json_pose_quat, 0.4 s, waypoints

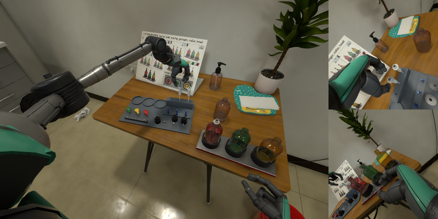R 376 -100 818, 53 84 -14, 84 -54 0, 15, tips 15 32 124, 23 61 125, 6 62 125, -10 40 66, -22 39 60. L 663 249 912, 1 0 -100, -88 48 -1, 34, tips 15 -22 124, 24 -71 126, 7 -72 125, -10 -40 66, -21 -39 59. Base. Head 27 39. Camera 128 39 1304, 61 35 -71, 45 -89 -5
{"right": {"position": [0.376, -0.100, 0.818], "rotation": [0.315, -0.662, -0.364, -0.574], "gripper": 0.015, "thumb": [0.015, 0.032, 0.124], "index": [0.023, 0.061, 0.125], "middle": [0.006, 0.062, 0.125], "ring": [-0.010, 0.040, 0.066], "little": [-0.022, 0.039, 0.060]}, "left": {"position": [0.663, 0.249, 0.912], "rotation": [0.003, -0.511, 0.859, -0.003], "gripper": 0.034, "thumb": [0.015, -0.022, 0.124], "index": [0.024, -0.071, 0.126], "middle": [0.007, -0.072, 0.125], "ring": [-0.010, -0.040, 0.066], "little": [-0.021, -0.039, 0.059]}, "base": [0.000, 0.000, 0.000], "head": [0.470, 0.679]}

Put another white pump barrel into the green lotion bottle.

{"right": {"thumb": [0.015, 0.031, 0.124], "ring": [-0.010, 0.041, 0.066], "little": [-0.021, 0.039, 0.060]}, "left": {"position": [0.663, 0.247, 0.897], "rotation": [0.003, -0.508, 0.861, -0.003], "thumb": [0.015, -0.023, 0.124], "index": [0.024, -0.072, 0.126], "ring": [-0.010, -0.040, 0.065], "little": [-0.022, -0.039, 0.059]}}
